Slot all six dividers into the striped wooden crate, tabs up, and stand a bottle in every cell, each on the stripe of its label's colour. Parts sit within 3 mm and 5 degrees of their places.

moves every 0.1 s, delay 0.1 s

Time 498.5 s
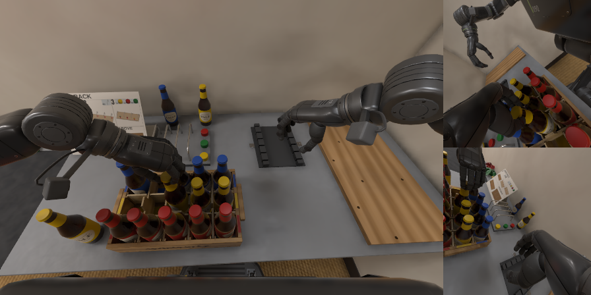C552 R545583318498600502429497571043t515518625i521576625m503576625r487576621l473579609e632549265 L467595299504600505400505495018t516470624i521437625m504436625r487441622l472438609e369556268 E500552

L500511499e499500498
L499510499
L499507500
L500505500
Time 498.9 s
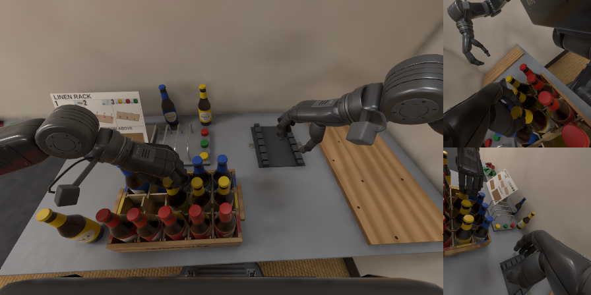C552 R545583318498600502429497571043t515518625i521576625m503576625r487576621l473579609e632549265 L467601298504600506400505495018t516470624i521437625m504436625r487441622l472438609e369557267 E500552

hold
hold
hold
hold
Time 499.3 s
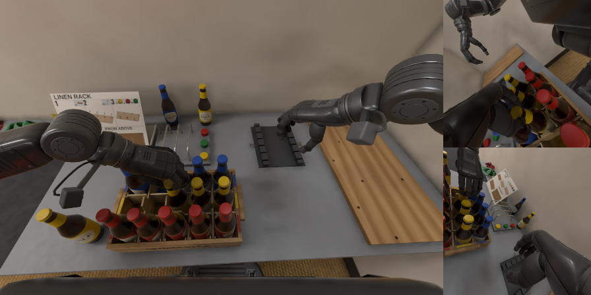C552 R545583318498600502429497571043t515518625i521576625m503576625r487576621l473579609e632549265 L467602299504600506400505495018t516470624i521437625m504436625r487441622l472438609e369558267 E500552

hold
hold
hold
hold
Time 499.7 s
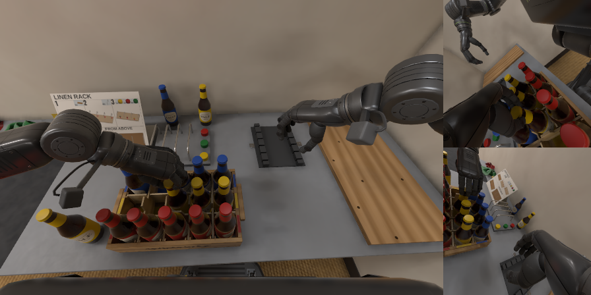C552 R545583318498600502429497571043t515518625i521576625m503576625r487576621l473579609e632549265 L467602299504600506400505495018t516470624i521437625m504436625r487441622l472438609e369558267 E500552

L499498500
L499499500
L499500500
L499501499
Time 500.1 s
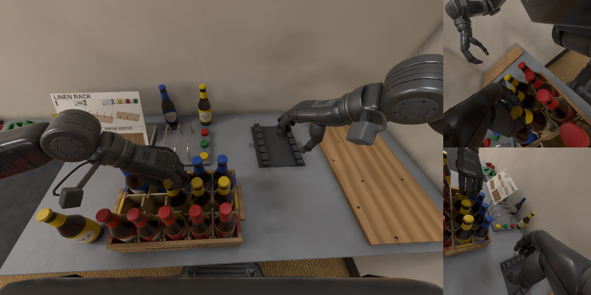C552 R545583318498600502429497571043t515518625i521576625m503576625r487576621l473579609e632549265 L467602299504600506400505495018t516470624i521437625m504436625r487441622l472438609e369558267 E500552

L499501499
L500502499
hold
L501501500i499504499m500509496
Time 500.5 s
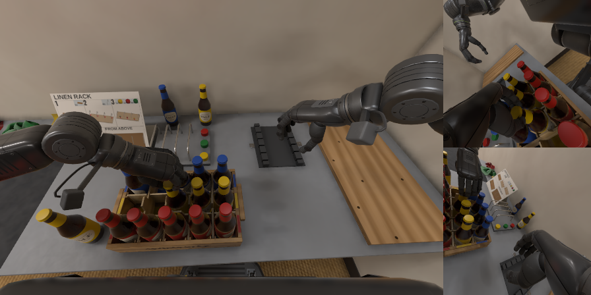C552 R545583318498600502429497571043t515518625i521576625m503576625r487576621l473579609e632549265 L466604298504600506400505495018t516470624i521437625m504436625r487441622l472438609e369558266 E500552

L501501500
hold
hold
L500503500t500493498i500502499m500504498
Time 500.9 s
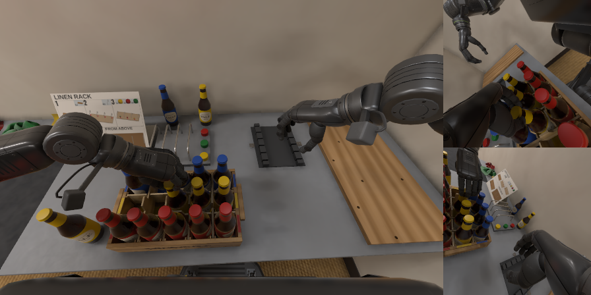C552 R545583318498600503429497571043t515518625i521576625m503576625r487576621l473579609e632549265 L467604298504600506400505495018t516470624i521437625m504436625r487441622l472438609e369558267 E500552

Lt500501500i501500500m501500500
Li500499500m500499500r500499500l500499500
Lt500501500i500498500m500498500r500498500l500498500
Lt500501500i499497500m500498500r500497500l500497500
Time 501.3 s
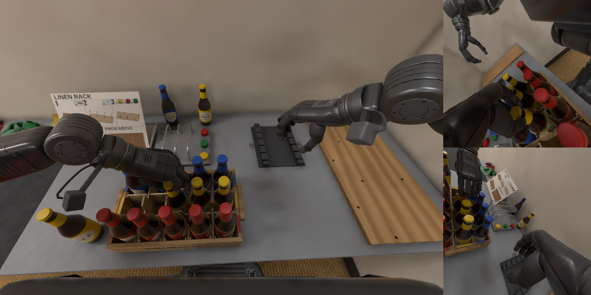C552 R545583318498600503429497571043t515518625i521576625m503576625r487576621l473579609e632549265 L467604298504600506400505495021t516472624i521437625m504435625r487441622l472438609e369558267 E500552

L500500500t500502500i500497500m500497500r500496500l500496500
Lt499509500i500491500m500492500r500491500l500489500
Lt499510500r500491500l500488500
Lm500494500r500490500l500490500
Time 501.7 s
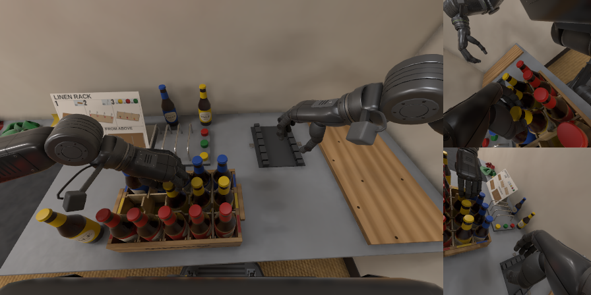C552 R545583318498600502429497571043t515518625i521576625m503576625r487576621l473579609e632549265 L467605298504600506400505495033t516477624i521430625m504429625r487433622l472430609e369559266 E500552

Lt500503500r500493500
Lt500499500i500499500
Lt500499500
hold
hold
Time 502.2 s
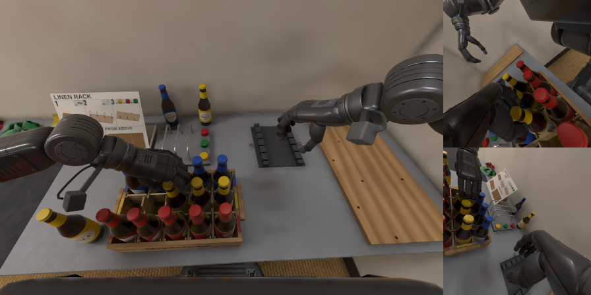C552 R545583318498600503429497571043t515518625i521576625m503576625r487576621l473579609e632549265 L467605298504600506400505495041t515482624i521426625m504425625r487425622l472423609e369559266 E500552

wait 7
L500494500
L500488500
L500481500
L500477500
L500475501
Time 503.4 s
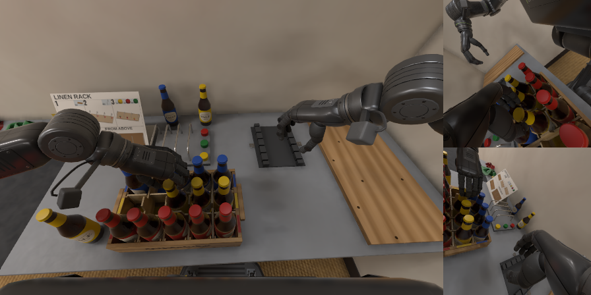C552 R545583318498600502429497571043t515518625i521576625m503576625r487576621l473579609e632549265 L467601298504600506400505495041t515482624i521426625m504425625r487425622l472423609e369557267 E500552

L500475504
L501477510499497499500
L501480517499493499500
L502485527499488499500
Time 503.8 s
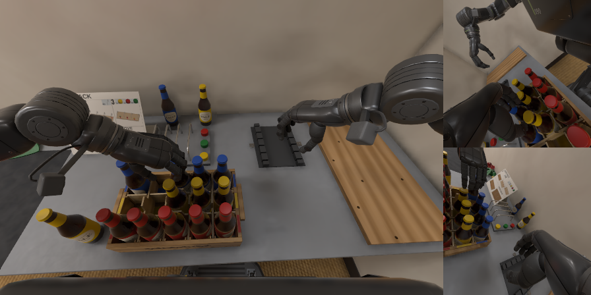C552 R545583318498600503429497571043t515518625i521576625m503576625r487576621l473579609e632549265 L467591300505600506400505494041t515482624i521426625m504425625r487425622l472423609e369555268 E500552

L503491536500484499500
L503495542500482499500e508497516
L504497544499482499500
L504497544499482499500
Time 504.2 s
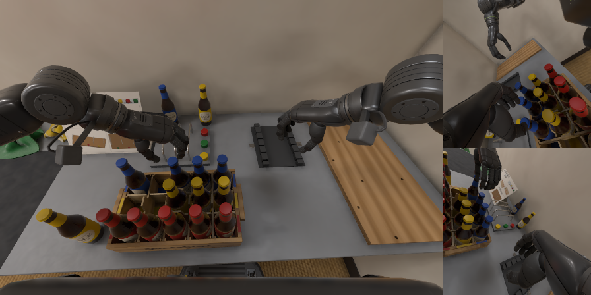C552 R545583318498600503429497571043t515518625i521576625m503576625r487576621l473579609e632549265 L468587313505600506403506475041t515482624i521426625m504425625r487425622l472423609e372554274 E500552

L504496544500481498500
L503496544500481498500
L503496545500481499500
L504497545500482499500e516496521
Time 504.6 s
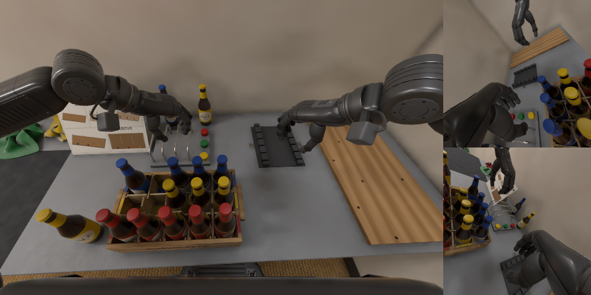C552 R545583318498600502429497571043t515518625i521576625m503576625r487576621l473579609e632549265 L469586330506600505413508451041t515482624i521426625m504425625r487425622l472423609e377553281 E500552

L505498544500482499500
L506499546501483499500
L507500548501483499500i500499500
L508500551501484500500
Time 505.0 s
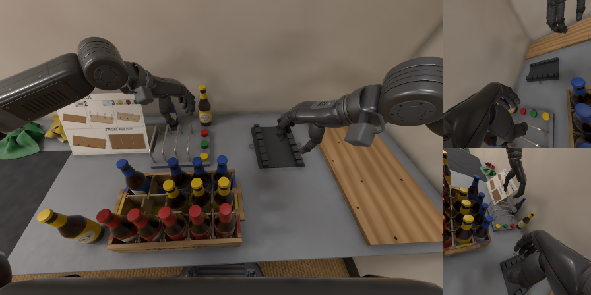C552 R545583318498600502429497571043t515518625i521576625m503576625r487576621l473579609e632550265 L471586349506600506427508432041t515482624i521426625m504425625r487425622l472423609e384553290 E500552

L508500552500485500500e529497526
L509501552501486500500
L509502552501486500500t500501500m500499500r500499500l500499500
L509502552501486500500
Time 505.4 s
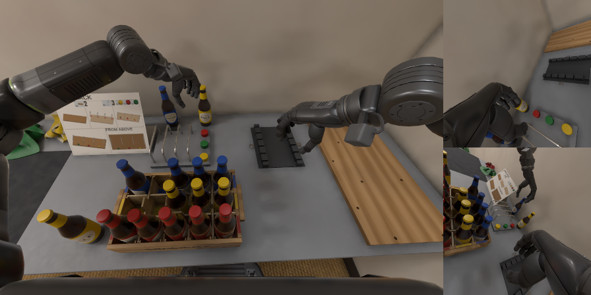C552 R545584318498600502429497571043t515518625i521576625m503576625r487576621l473579609e632550265 L474587369505600506443508418042t515482624i521425625m504425625r487425622l472423609e395553300 E500552

L508501552501485500500
L508501553501485500500e542495522
L509502553501485501500i500499500
L509503552501485501500
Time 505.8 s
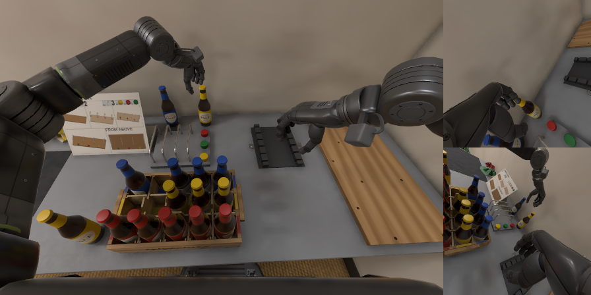C552 R545583318498600503429497571043t515518625i521576625m503576625r487576621l473579609e632549265 L478587390504600507461508408043t515482624i521425625m504424625r487424622l472422609e410552309 E500552

L508503549502486500500
L505510538502489500500
L502516525502493500500
L500521512
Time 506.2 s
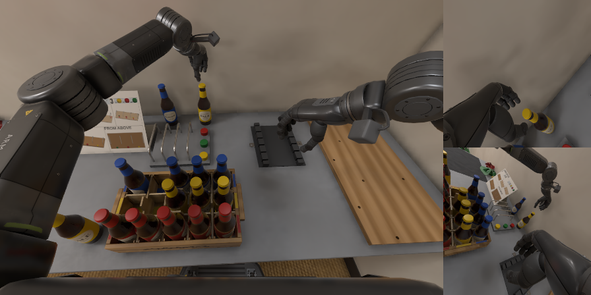C552 R545582318498600502429497571043t515518625i521576625m503576625r487576621l473579609e631549265 L481588409502600508478508403043t515482624i521424625m504424625r487424622l472422609e431550315 E500552

L498522504
L498518500
L498513499
L500506499500500500500
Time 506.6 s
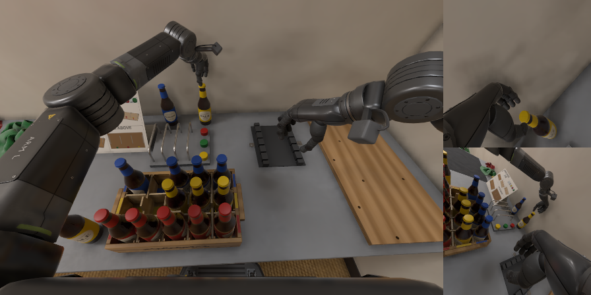C552 R545582317498600502429497571043t515518625i521576625m503576625r487576621l473579609e631549265 L481597413502600509480509402043t515482624i521424625m504424625r487424622l472422609e435554316 E500552

hold
hold
hold
hold
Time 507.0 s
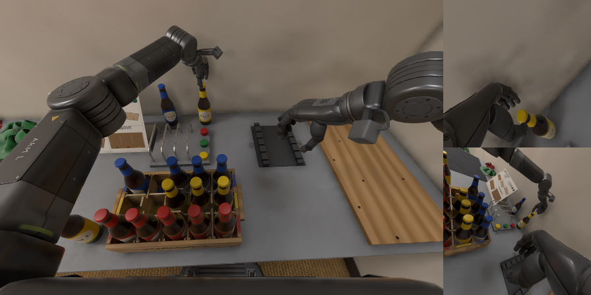C552 R545582318498600502429497571043t515518625i521576625m503576625r487576621l473579609e632549265 L481599413502600509480509402043t515482624i521424625m504424625r487424622l472422609e436555316 E500552

hold
hold
L497499498
Le499496499
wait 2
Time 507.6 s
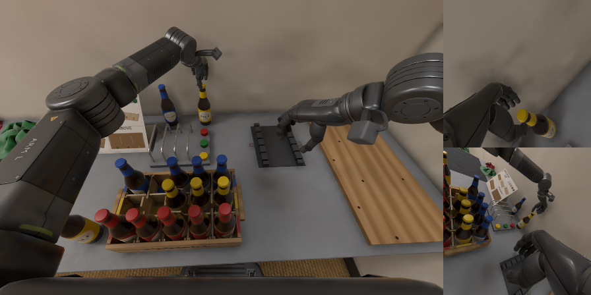C552 R545582318498600502429497571043t515518625i521576625m503576625r487576621l473579609e631549265 L481599413501600509480509402043t515482624i521424625m504424625r487424622l472422609e435555316 E500552

hold
hold
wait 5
L499501499
L499503499
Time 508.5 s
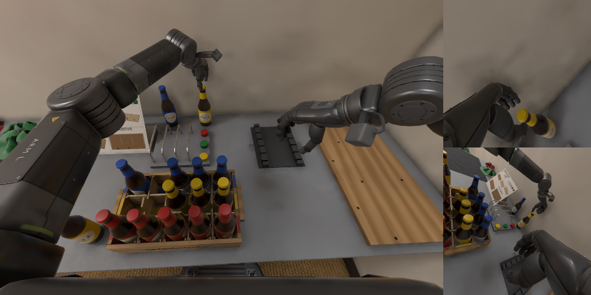C552 R545583318498600502429497571043t515518625i521576625m503576625r487576621l473579609e632550265 L481600413502600509480509402043t515482624i521424625m504424625r487424622l472422609e435555316 E500552

L499507498
L498509498
L498510499
L498509499
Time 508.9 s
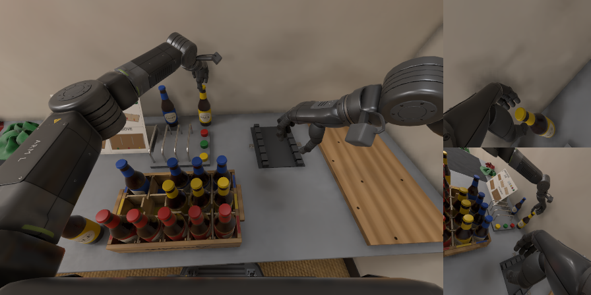C552 R545583318498600502429497571043t515518625i521576625m503576625r487576621l473579609e632550265 L481603413501600509480509402043t515482624i521424625m504424625r487424622l472422609e435557316 E500552

L498507499
L498505498
hold
hold
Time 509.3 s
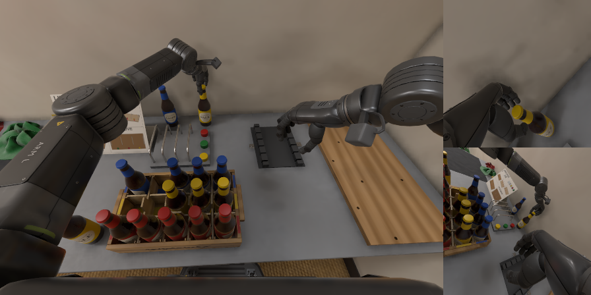C552 R545583318498600502429497571043t515518625i521576625m503576625r487576621l473579609e632550265 L480606413502600509480509402043t515482624i521424625m504424625r487424622l472422609e435559316 E500552

hold
L499499500t500498500i500501500m500502500r500503500l501503500
L499500500t500495500i500504500m500504500r500505500l501506500
Lr500505500
Lt500496500i500504500m500504500r500505500l500505500
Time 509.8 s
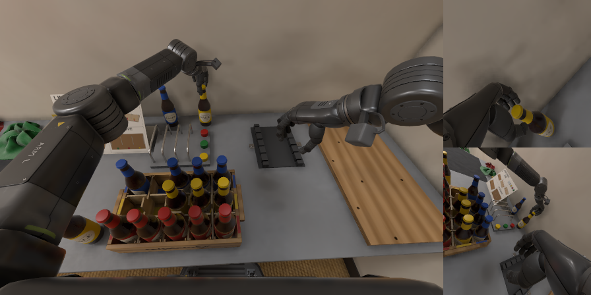C552 R545583318498600502429497571043t515518625i521576625m503576625r487576621l473579609e632550265 L480607413502600509480509402040t515481624i521425625m504426625r487426622l473425609e435559316 E500552

Lt500497500i500503500m500504500r500505500l500505500
Lt500497500i500503500m500504500r500505500l500505500
Lt500496500i500503500m500504500r500505500l500505500
Lt500496500i500503500m500504500r500505500l500505500
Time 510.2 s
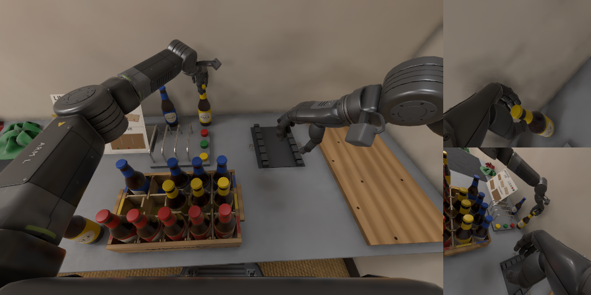C552 R545583318498600502429497571043t515518625i521576625m503576625r487576621l473579609e632550265 L480607413502600509480509402031t515476624i521430625m504431625r487432622l473431609e435559316 E500552

Lt500496500m500504500r500505500l500505500
Lt500496500i500503500m500499500r500505500l500505500
Lt500496500r500505500l500505500
Lt500496500i500503500r500505500l500505500
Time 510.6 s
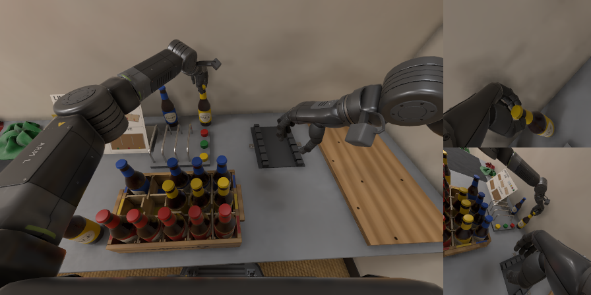C552 R545583318498600502429497571043t515518625i521576625m503576625r487576621l473579609e632550264 L480607413502600509480509402024t515472624i521433625m504434625r487439622l473437609e435559316 E500552

Lt500498500i500498500r500505500l500505500
Lt500496499i500501500m500501500r500496500l500495500
Lt500492497i500504499m500503499
Lt501489496i499507498m500504499
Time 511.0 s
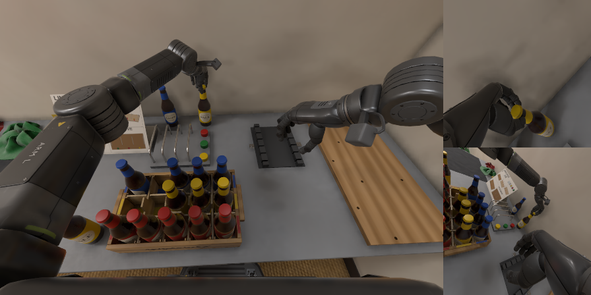C552 R545583318498600502429497571043t515518625i521576625m503576625r487576621l473579609e632550265 L480607413502600509480509402023t515470624i521432625m504432625r487443622l472442609e435559316 E500552

Lt501492498i499506499
Lt501491498
hold
Lt501490497i500506498
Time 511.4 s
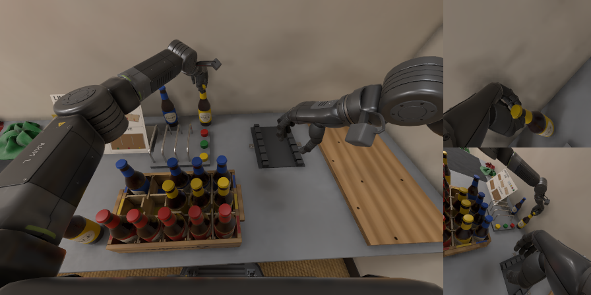C552 R545583318498600502429497571043t515518625i521576625m503576625r487576621l473579609e632550265 L480607413501600509480509402020t515468624i521433625m504433625r487438622l472436609e435559316 E500552

L498498499m500504499r500501500l500501500
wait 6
L499494499
L499490499
L500483498
L500477497t501488497i500507499
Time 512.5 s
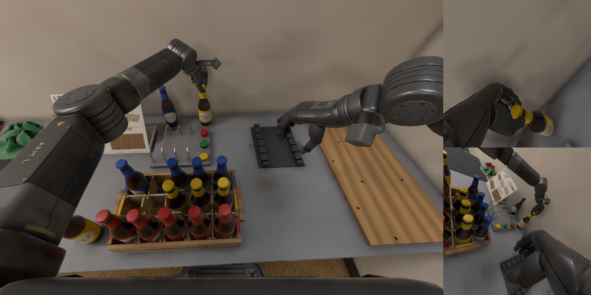C552 R545583318498600502429497571043t515518625i521576625m503576625r487576621l473579609e632549264 L480606413501600508480508402020t515468624i521433625m504434625r487439622l472437609e435558315 E500552

L499470497t501487496i500508498
L498465497t501485495i499509498m501505498
L498464497
L499465496
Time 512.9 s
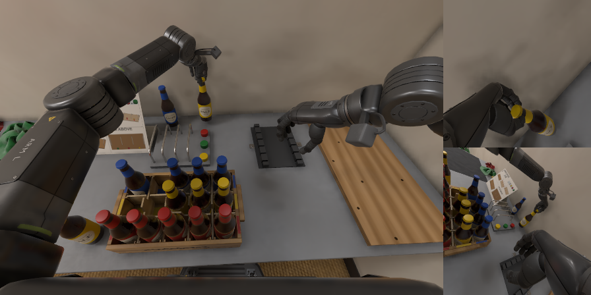C552 R545583318498600502429497571043t515518625i521576625m503576625r487576621l473579609e632549264 L480597412501600509480509402019t516468624i521434625m504434625r487439622l472437609e434554315 E500552

L499465496
R499499499 L499465496
L497465494e499481499
Re500502501 L496465491
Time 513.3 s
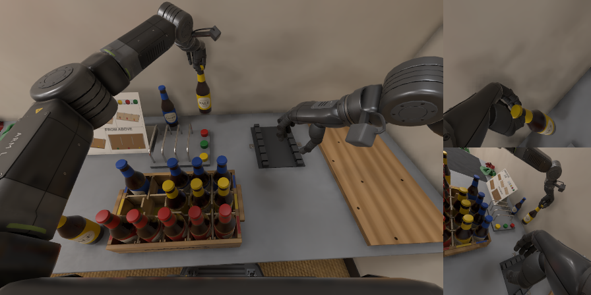C552 R545583318498600502429497571043t515518625i521576625m503576625r487576621l473579609e632549264 L480584411502600508481509402019t516468624i521434625m504434625r487439622l472437609e434548315 E500552

L491469485500503500500e482486496
L488476477500507500500
L482480469500510500500
L479488461499511500500
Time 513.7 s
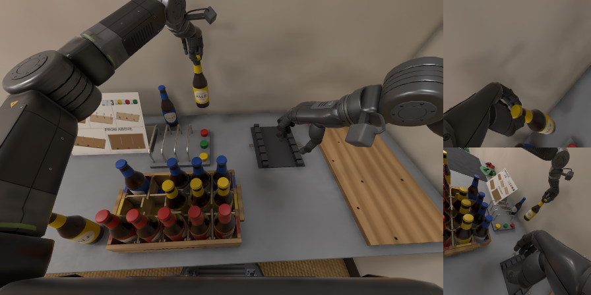C552 R545583318498600502429497571043t515518625i521576625m503576625r487576621l473579609e631550264 L477573407502600509477509403019t516468624i521434625m504434625r487439622l472437609e427543314 E500552

L476493458499512500500e450503483
L477494457499513500500
L477494457499513500500
L478494457499513500500
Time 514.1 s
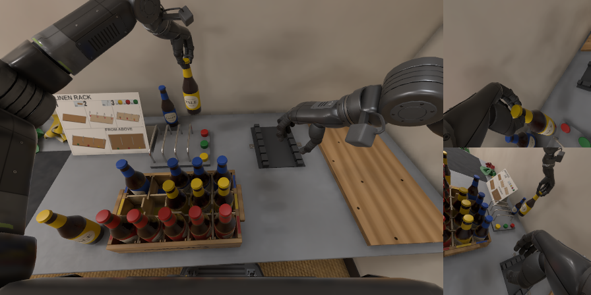C552 R545583318498600502429497571043t515518625i521576625m503576625r487576621l473579609e632550264 L469570391502600508462508408019t516468624i521434625m504434625r487439622l472437609e408544308 E500552

L477494457499512500500
L478495457499513500500
L477495458499513500500e467503473
L477495457499513500500
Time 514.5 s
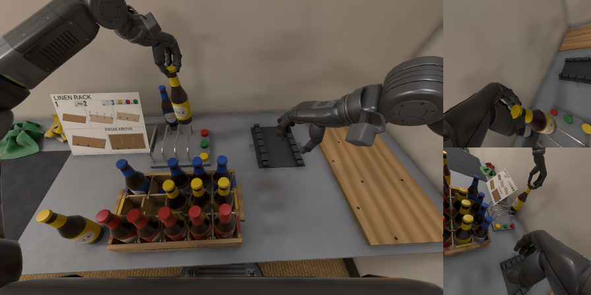C552 R545583318498600502429497571043t515518625i521576625m503576625r487576621l473579609e632550264 L461569375503600507447508416019t516467624i521434625m504434625r487439622l472437609e393546298 E500552

L477494457499512499500t500486496
L479495456499513500500
L482495457499513500500
L486495457499513500500
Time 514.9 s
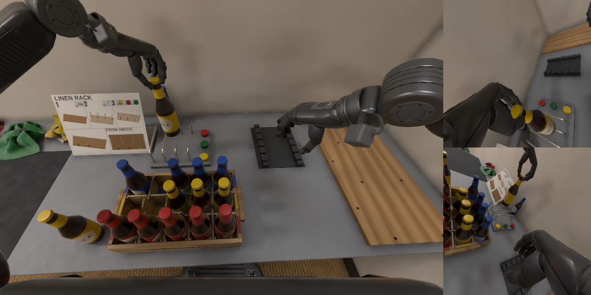C552 R545584318498600502429497571043t515518625i521576625m503576625r487576621l473579609e632550265 L452568359504600506433507426019t515468624i521434625m504434625r487439622l472437609e381548287 E500552

L491496461499513500500
L494496466499513500500
L497496470499513499500
L498497470499513499500
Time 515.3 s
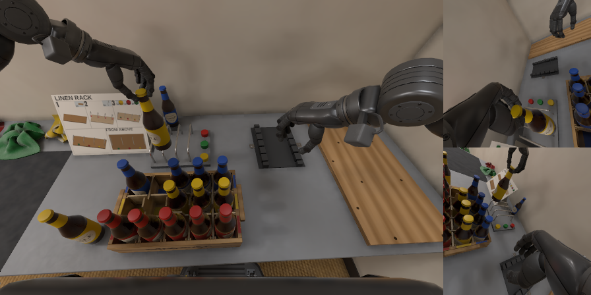C552 R545584318498600502429497571043t515518625i521576625m503576625r487576621l473579609e632550265 L448567344505600505421507439019t515468624i521434625m504434625r487439622l472437609e375550278 E500552

L499498469500513500500
L500497469500513500500
L501497469500513500500
L501497469499513500500
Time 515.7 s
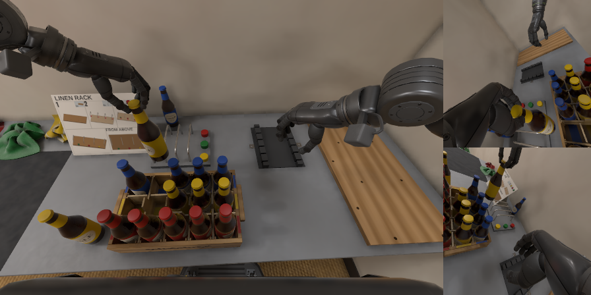C552 R545584318498600502429497571043t515518625i521576625m503576625r487576621l473579609e632550265 L448567332506600504412507454019t515468624i521434625m504434625r487439622l472437609e371551272 E500552

L502497468499513500500e493498487
L502497469499513500500
L502498467501512500500
L501497466502512500500
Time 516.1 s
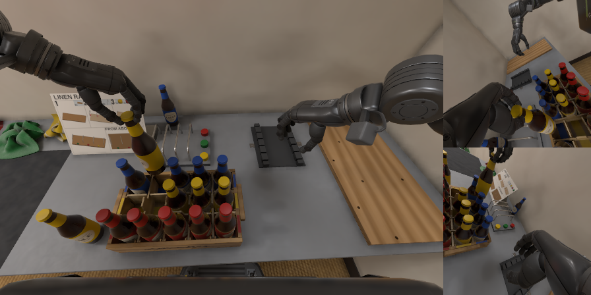C552 R545582318498600502429497571043t515518625i521576625m503576625r487576621l473579609e632549265 L448565319506600502405506470019t515468624i521434625m504434625r487439622l472437609e369549266 E500552

L501499464502512500500
L500499463502513501500
L500500467502512501500
L500502473502510501500
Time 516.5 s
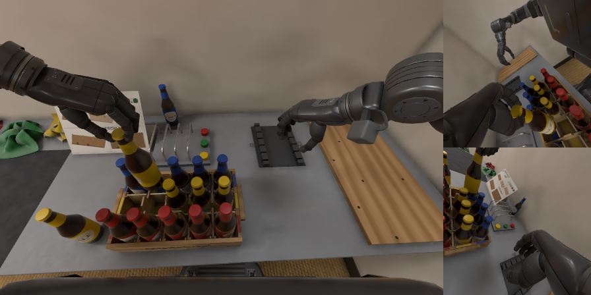C552 R545582318498600502429497571043t515518625i521576625m503576625r487576621l473579609e632549265 L448566306506600505401507487019t515468624i521434625m504434625r487439622l472437609e366549259 E500552

L500506483
L500509492
L501508497
L501505500
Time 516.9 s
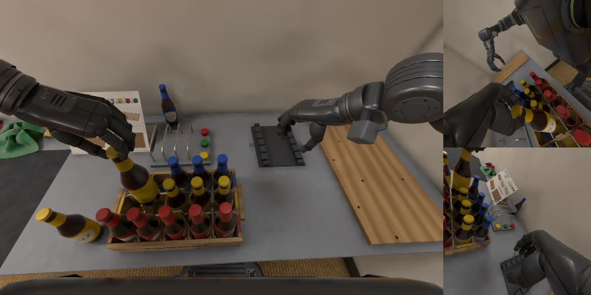C552 R545582318498600503429497571043t515518625i521576625m503576625r487576621l473579609e632549265 L448568298505600506400506496019t515468624i521434625m504433625r487439622l472437609e364549254 E500552

L500502500
hold
hold
hold
